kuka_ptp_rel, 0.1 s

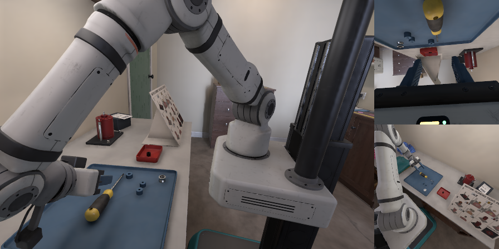R joints -54 51 89 -36 87 -27, 444 303 890, 13 -82 -55, 99 16 1, 56. Torso joints 484. Base. Camera 156 613 1164, 19 -93 -31, -97 -22 6

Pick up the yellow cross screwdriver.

PTP_REL {A1 -0.06, A2 0.58, A3 -0.07, A4 0.01, A5 -0.40, A6 0.36}
